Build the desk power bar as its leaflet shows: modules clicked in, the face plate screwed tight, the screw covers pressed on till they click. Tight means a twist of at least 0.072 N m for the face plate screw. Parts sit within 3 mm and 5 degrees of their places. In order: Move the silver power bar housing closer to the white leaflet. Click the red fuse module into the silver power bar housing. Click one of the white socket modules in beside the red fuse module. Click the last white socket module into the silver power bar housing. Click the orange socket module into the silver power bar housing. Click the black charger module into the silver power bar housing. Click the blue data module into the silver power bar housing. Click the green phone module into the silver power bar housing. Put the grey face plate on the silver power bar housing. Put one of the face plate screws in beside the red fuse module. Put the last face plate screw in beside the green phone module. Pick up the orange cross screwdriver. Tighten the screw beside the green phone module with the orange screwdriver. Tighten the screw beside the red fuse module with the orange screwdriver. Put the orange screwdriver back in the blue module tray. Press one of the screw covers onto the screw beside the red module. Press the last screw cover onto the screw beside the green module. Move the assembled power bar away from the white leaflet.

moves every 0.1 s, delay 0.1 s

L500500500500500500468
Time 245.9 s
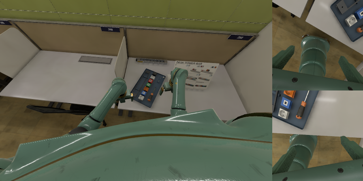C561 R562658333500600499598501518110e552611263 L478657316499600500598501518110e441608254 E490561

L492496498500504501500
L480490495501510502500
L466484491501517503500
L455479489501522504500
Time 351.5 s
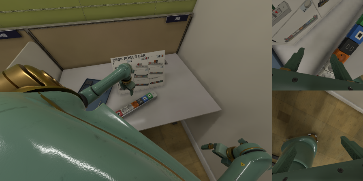C556 R610658248499600499580500440110e555614204 L483643347501600500578499437065e429602303 E537556

L446501504500489501500e464489484
L446502506500490501500e467489483
L446503508500491501500e473489483
L447503509500491501500e478490484
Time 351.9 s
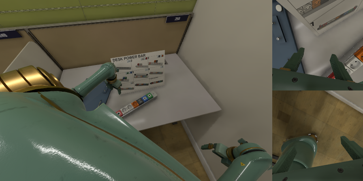C556 R610658248499600499580500440110e555614204 L460644349501600500587499450065e413598295 E537556

L447504510500491500500e482492486
L448505511500492500500e485493488
L448505513500492501500e489494492
L448505514500492501500e492494495
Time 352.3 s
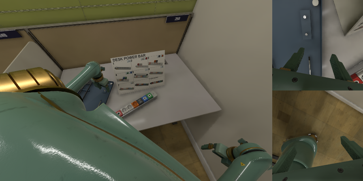C556 R610658248499600499580500440110e555614204 L437646354501600500592499462065e405594289 E537556

L449506514500493501500e494495498
L449506514500493501500e495495502
L449507514500493501500e496495505
L449507514500493501500e497494508
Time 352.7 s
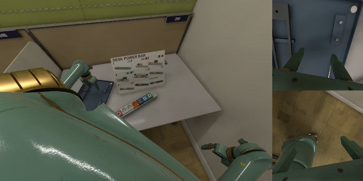C556 R610658248499600499580500440110e555614204 L414648360501600499596499472065e402592288 E537556

L449507514500492501500e498493512
L453506512500491501500e499493514
L463505510501493501500
L475503507501496501500
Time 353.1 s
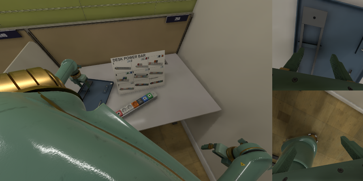C556 R610658248499600499580500440110e555614204 L394651365501600499599499484065e401589293 E537556

L489501503
hold
hold
hold
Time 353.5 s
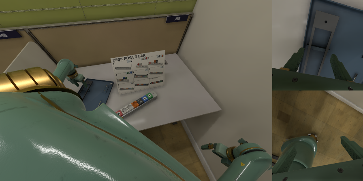C556 R610658248499600499580500440110e555614204 L389652367501600500599499486065e401587296 E537556

hold
L498501486
L496501470
L494502456
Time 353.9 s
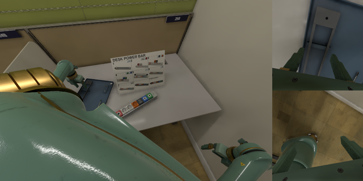C556 R610658248499600499580500440110e555614203 L388652363500600500599500486065e400588293 E537556

L493502450500501500500
L493502455
L495501466e500502467
L498501482
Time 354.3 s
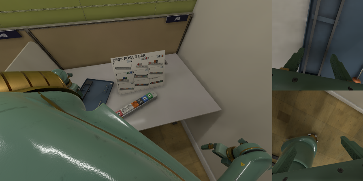C556 R610658249499600499580500440110e555614204 L386653344500600500599500485065e396589274 E537556

hold
L500501499
hold
hold
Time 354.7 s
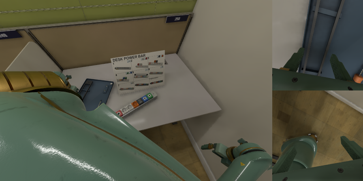C556 R610659248499600499580500440110e555614204 L386654341500600500599500485065e397590269 E537556

hold
L501508500500501501500
L501516500
L501517499
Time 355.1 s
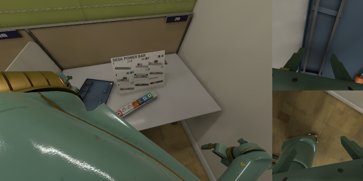C556 R610659248499600499580500440110e555614204 L386656341500600500599500485065e397590270 E537556

L500514499
L500511500
L500507500
hold
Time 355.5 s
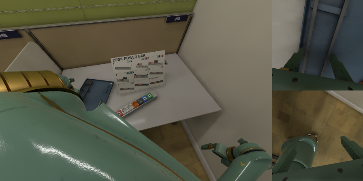C556 R610659248499600499580500440110e555614204 L386662341500600500599500485065e399592271 E537556

hold
L500500500500500500460
L500500500500500500460
L500500500500500500490
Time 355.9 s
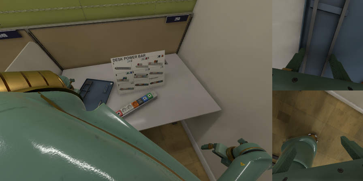C556 R610659249499600499580500440110e555614204 L386662341499600500599501484059e400592271 E537556

L500500500500500500490
L500500500500500500490
hold
hold
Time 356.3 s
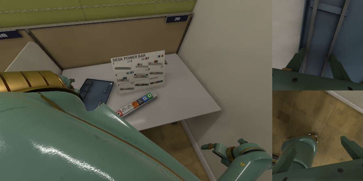C556 R610659248499600499580500440110e555614204 L386662341499600500599501484059e400592271 E537556

hold
hold
L500487500
L501472499500501500500
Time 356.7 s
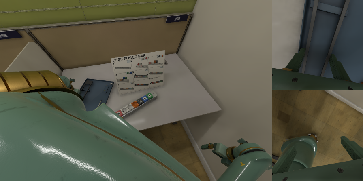C556 R610659248499600499580500440110e555614204 L386662341499600500599500485059e400592271 E537556

L507462493500505500500
L514460485500510499500e489487480
L524468475500517499500
L531479468500522499500
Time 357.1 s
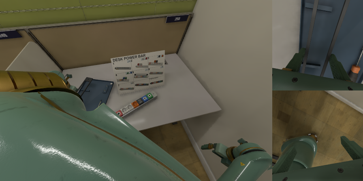C556 R610659248500600499580500440110e555614204 L390646336499600501596501474059e395588265 E537556

L535485463499524499500
L536487462499524500500e503493466
L539491465499523500500e507497470
L544495470499522499500
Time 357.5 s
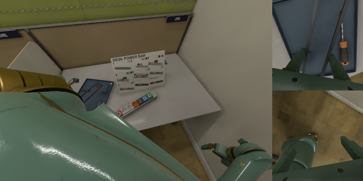C556 R610658248499600499580500440110e555614204 L405640321499600501581501442059e395583250 E537556

L548499480499518499500
L551503491500513499500e506510505
L553505501500509499500e508517518
L554505507500506499500e509520529
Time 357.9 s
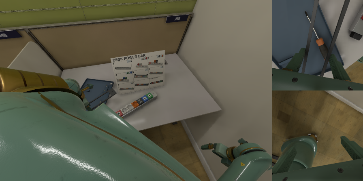C556 R610658248499600499580500440110e555614204 L426640314499600501565501424059e398585246 E537556

L552506511500504499500e511522535
L552506513500504499500e515523538
L551506513500503499500e521523538
L552506513500502499500e527523536
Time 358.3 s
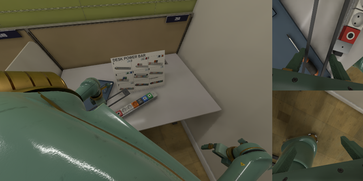C556 R610658248500600499580500440110e555614204 L449643319499600500560501420059e403594260 E537556

L552507512500502499500e532523533
L552507512500502499500e536521529
L552508510500502499500e540519524
L552508509500502499500e542517520
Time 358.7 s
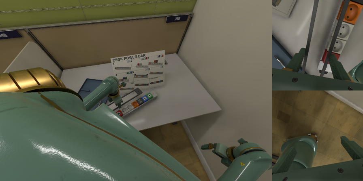C556 R610658248500600499580500440110e555614204 L471647325499600500558500419059e416604275 E537556

L552509507500502499500e543514517
L550509506500502499500e541511514
L542507504500502499500
L531505503
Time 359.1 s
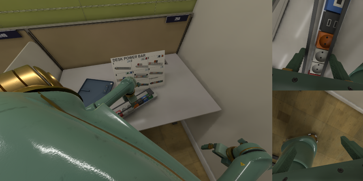C556 R610658248499600499580500440110e555614204 L493651328499600500556500417059e435611283 E537556

L517503501501501499500
hold
L500499499500500499500
hold
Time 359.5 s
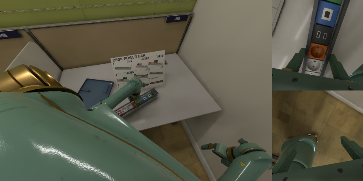C556 R610658248499600499580500440110e555614204 L499652328500600501555501416059e442611286 E537556

L499500500
L499504500
L499508499
L499509499
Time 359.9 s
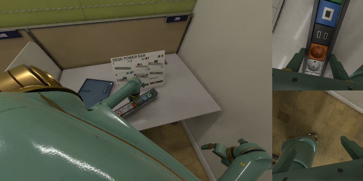C556 R610658248499600499580500440110e555614204 L499654329500600500555500416059e441611286 E537556

L499509500
L500508500
L500507499
L499504499
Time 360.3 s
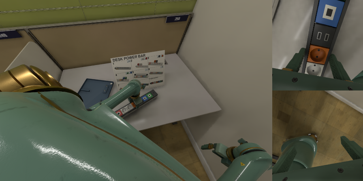C556 R610658248499600499580500440110e555614204 L499658328500600500555500416059e440611286 E537556

L500501500
hold
hold
L500499500500500500500
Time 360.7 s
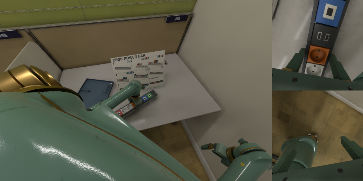C556 R610658248499600499580500440110e555614204 L499658329500600501555501416059e440611286 E537556

hold
hold
hold
L500500500500500500516
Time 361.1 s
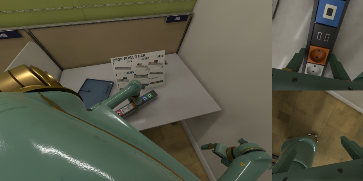C556 R610658248499600499580500440110e555614204 L499658328500600500555500416059e440611286 E537556

hold
hold
hold
L500495500
